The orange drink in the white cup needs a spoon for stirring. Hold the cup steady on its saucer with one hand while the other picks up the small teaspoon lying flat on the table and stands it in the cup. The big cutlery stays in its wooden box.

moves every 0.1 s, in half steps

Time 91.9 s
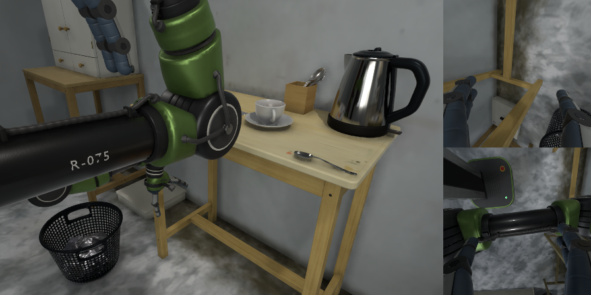C524 R461504313500600500566500576126t500425646i512574647m488574647e492528350 L454650472531588536442548434126t500575645i512426647m488426647e390587398

R499500498 L499498498
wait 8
Rt500501500i500499500m500499500 Lt500499500i500501500m500501500
R497498499502508503500t500509500i500491500m500491500 L500494488503508498500t500497501i500502501m500502501
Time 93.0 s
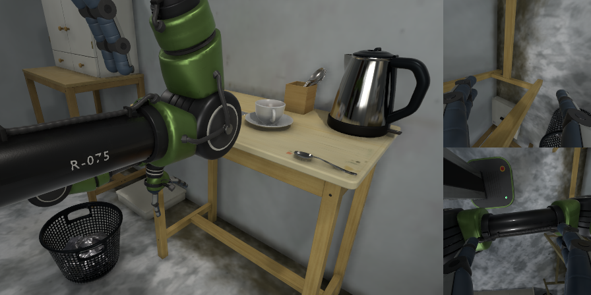C524 R461504313500600500566500575126t500426646i512573647m488573647e492528350 L454650472531588536442548434126t500575646i512427647m488427647e390587398

R497498499503516508500t500512500i500488500m500488500 L501490476507516496500t500489504i500509503m500509503
R498500504504528514500t500511500i500489500m500489500 L503482456512528493500t500496501i500502501m500502501
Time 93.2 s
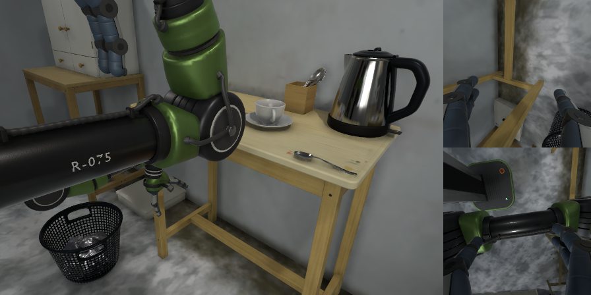C524 R461504313498600501569501572111t500435646i512563647m488563647e493528349 L455650470534587536440550438121t500569648i512431648m488431648e389589397

R502502506506536520500t500510499i500490499m500490499 L501476442515538490500t500490503i500508502m500508502
R505502511507540522500t500511500i500489500m500489500 L502466432517544489500t500482503i500514503m500514503
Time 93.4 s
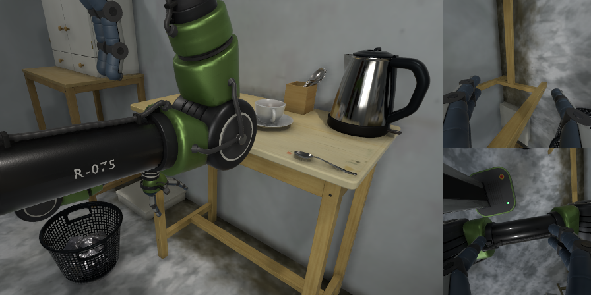C524 R461504314492600503576504564100t500441646i512557647m488557647e497530345 L455648465541584536435554447115t500565649i512433649m488433649e387593392

R510504515508542523500t500511500i500489500m500489500 L503458430517546489500t500503499i500498499m500498499
R516504521509544522500t500512500i500488500m500488500 L505446430518546491500t500497500i500502500m500502500
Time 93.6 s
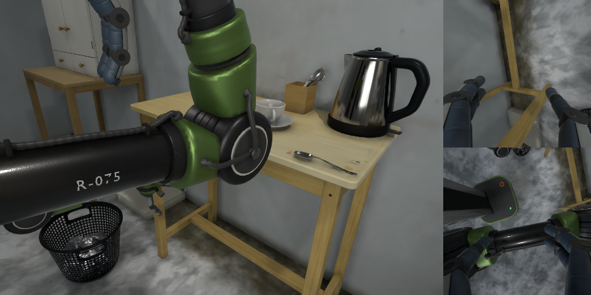C524 R461505316486599506583508555086t500448646i512551647m488551647e502532340 L455644459548581534430559458108t500562649i512436650m488436650e383598387

R522506527509544522500t500511497i500489496m500489496 L504438431518546491500t500512495i500492496m500492496
R526506531510546520500t500511492i500489491m500489491 L505430433518546491500t500501499i500500499m500500499
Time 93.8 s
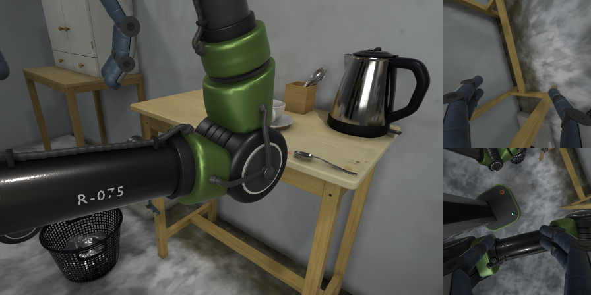C524 R463505318481598511589512545070t500455644i512543645m488543645e506535334 L456639454554578532427562471113t500565648i512435648m488435648e380601382

R530508533510544520500t500513485i500487484m500487484 L505424433518546491500t500492501i500506501m500506501
R535508537510546520500t500512487i500489488m500489488 L506418435521544492500t500504499i500497499m500497499
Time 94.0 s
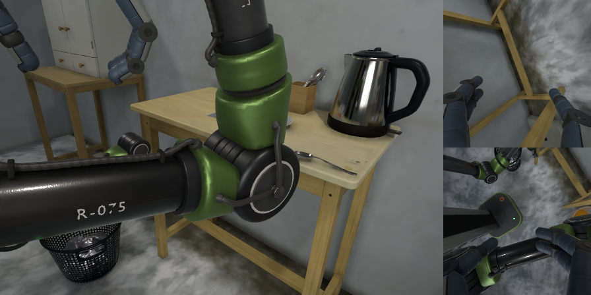C524 R466506321477596516593516533053t500464635i512534635m488534635e509538329 L457632448560575528426565484106t500561648i512437649m488437649e377603378

R541508538510544520500t500511492i500489493m500489493 L509412435521544492500
R545510540510546520500t500510497i500491498m500491498 L510408437523544492500t500509497
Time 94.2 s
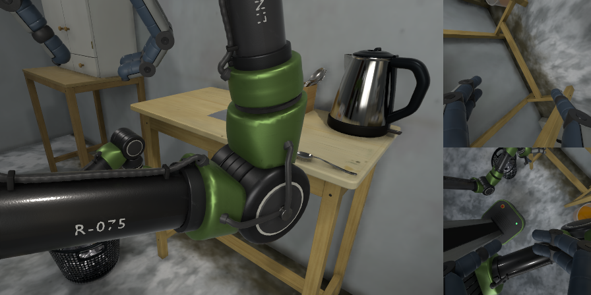C524 R469506324474594521595521522041t500470630i512528631m488528631e511541324 L457625443565572525426567497118t500568647i512433647m488433647e376605375

R547512541509546518500t500503497i500498498m500498498 L508404438523544492500
R551512543509546518500t500504499i500497499m500497499 L509400440525544491500
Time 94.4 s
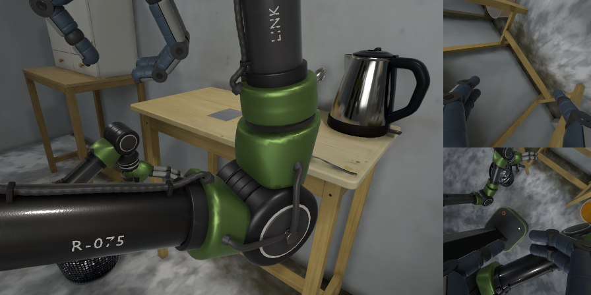C524 R473507328472592527596526510036t500473629i512526630m488526630e512545319 L458617438569569522428569511121t500570646i512432647m488432647e375606373

R554514544508546516500t500505498i500497499m500497499 L507396441525542491500
R558514546510546515500t500510496i500492498m500492498 L511392446527542490500
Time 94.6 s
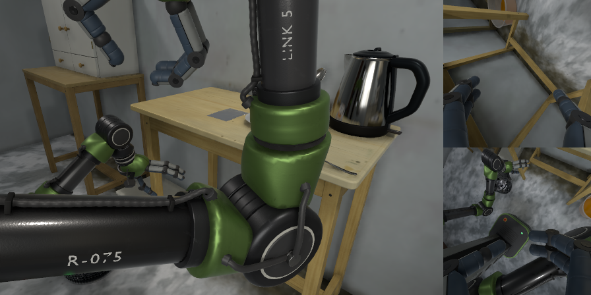C524 R478509332471590532595531498030t500476628i512524630m488524630e513548315 L459609433573566518432569524121t500570645i512431647m488431647e374606372

R562516549509546514500t500501500i500499500m500499500 L513388449527540490500
R567518550509548514500t500504499i500496499m500496499 L516386454530540491500
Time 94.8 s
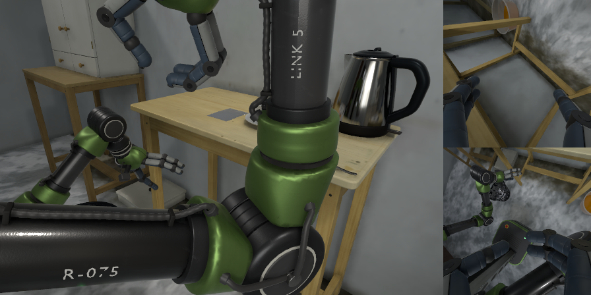C524 R483510336472588538593535486025t500479627i512521629m488521629e513552312 L460600429577562514437568537121t500570645i512431647m488431647e375606372

R571520552506548513500t500496503i500502502m500502502 L515384457531538490500
R576524553506548513500i500501501m500501501 L516382462531538490500
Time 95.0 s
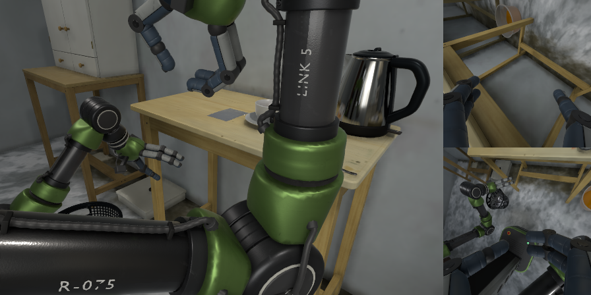C524 R489512341474587543589539475026t500479628i512521630m488521630e513555310 L462590425580559511444566550121t500570645i512431647m488431647e377605372

R580526556505548511500i500502501m500502501 L515380464533536489500
R586528557504550510500 L517378468534536490500
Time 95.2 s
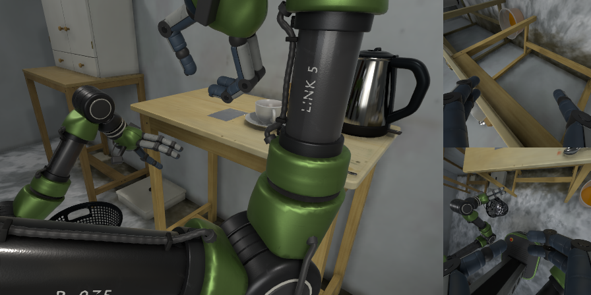C524 R496514345477585547583542464029t500476630i512522630m488522630e512558308 L463580422582556508451562561121t500570645i512431647m488431647e380604373

R591530558500550507500 L517378470534536490500
R596532558497550507500 L517376475534536490500
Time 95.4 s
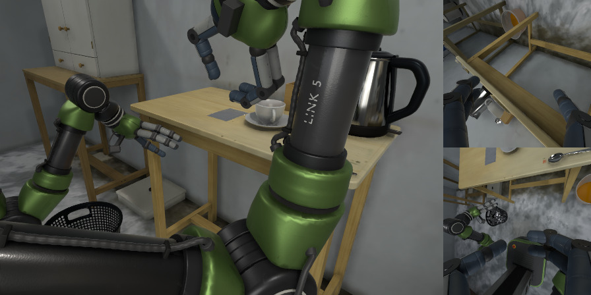C524 R504516350482585550576544452029t500476630i512522630m488522630e511560307 L465570420584553505460557572121t500570645i512431647m488431647e384602375

R599536558496550505500 L520374483534536490500
R600538557492550503500 L528376496535536492500
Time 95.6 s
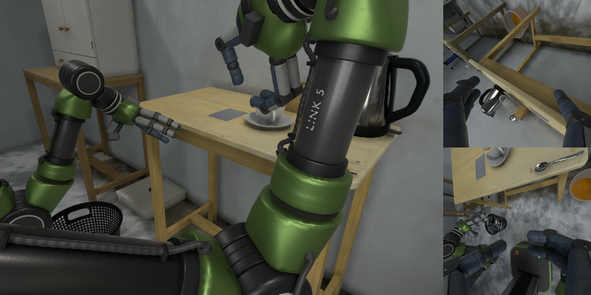C524 R512520355487585551567545442029t500476630i512523630m488523630e510562307 L467560418586551501469550581121t500570645i512431647m488431647e388599378

R602540556489550502500 L538382511533536493500
R602540556486548500500 L555394534533538496500
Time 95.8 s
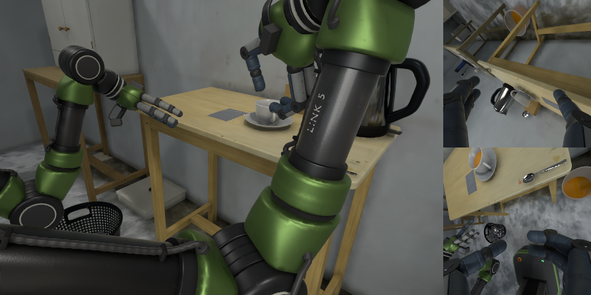C524 R521523359493587549558544431029t500476630i512523630m488523630e509563308 L470551419587550497478543588121t500570645i512431647m488431647e394594382

R601542554483548499500 L569408556531538497500
R599542551481546496500 L581426576530538495500
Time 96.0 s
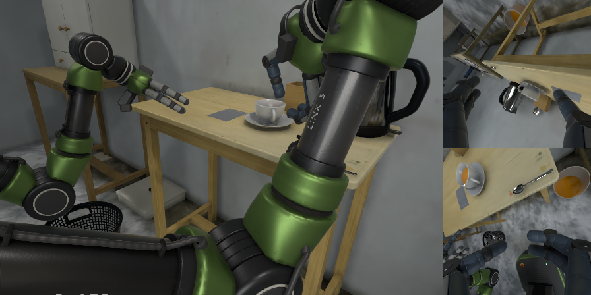C524 R530527364499589545548540422029t500476630i512523630m488523630e508563310 L477543424586550492489535593121t500570645i512431647m488431647e399588388

R595542546478546495500 L590442590528538496500
R593542543477544493500 L595456598526538496500
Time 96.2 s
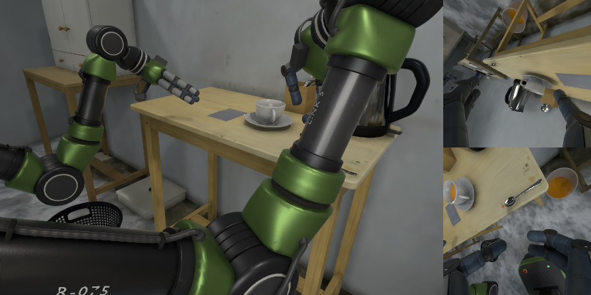C524 R538531367505592539538534414029t500476630i512523630m488523630e508562313 L484539431585550486500527596121t500570645i512431647m488431647e403582393

R590542540475544494500 L596466603524538497500
R583542537472542494500 L598476606523538495500
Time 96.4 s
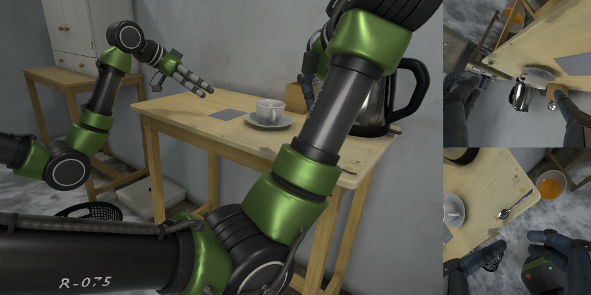C524 R546534370510594531528528408029t500476630i512523630m488523630e507561315 L492536439584551480511521597121t500570645i512431647m488431647e405575399

R577542536472542494500 L600484605523538495500
R570542532471540492500 L599490601522538493500
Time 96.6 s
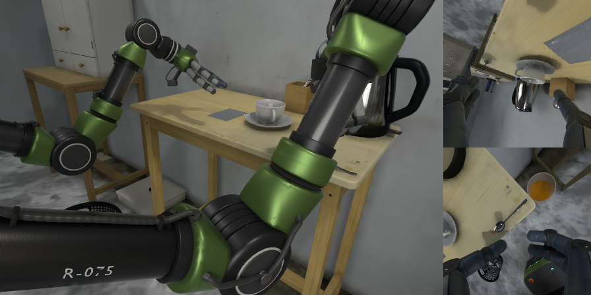C524 R553538372514597522517520403029t500476630i512523630m488523630e506559318 L501535447581552473522514596121t500570645i512431647m488431647e407568404

R561542530471540492500 L598496592522540493500
R547540522474536493500 L584504572519536493500
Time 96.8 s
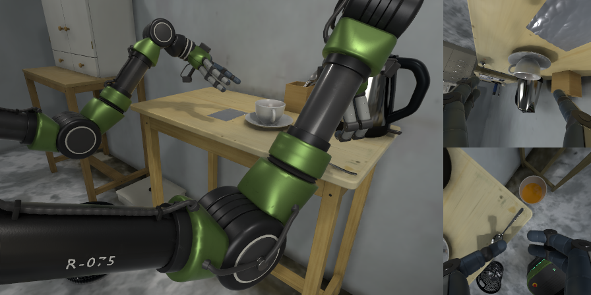C524 R558542374517598512506511401029t500476630i512523630m488523630e505558321 L509534455578552467534508594121t500570645i512431647m488431647e410559408

R535536518477532493500 L570510550517532494500
R521528510482524495500 L549512528513526494500
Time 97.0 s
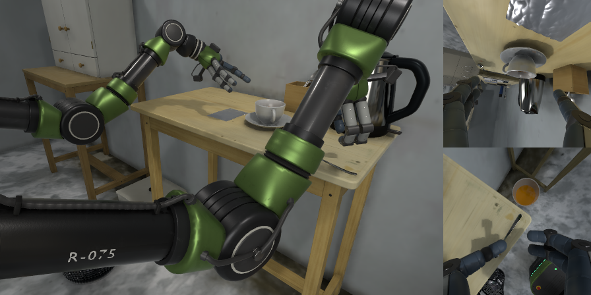C524 R562546375519598504497505400029t500476630i512523630m488523630e504557324 L515535459576553462543504590121t500570645i512431647m488431647e412551412

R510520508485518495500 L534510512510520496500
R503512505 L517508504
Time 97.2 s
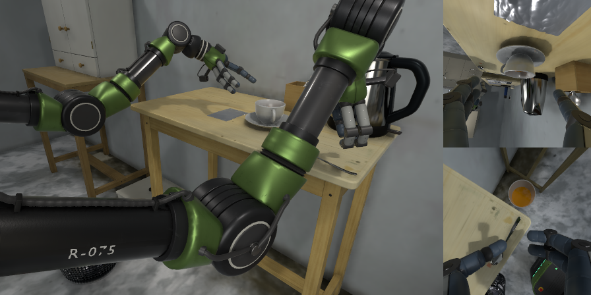C524 R563547376520598499493501400029t500476630i512523630m488523630e503557326 L517536460574553459548501588121t500570645i512431647m488431647e413546413

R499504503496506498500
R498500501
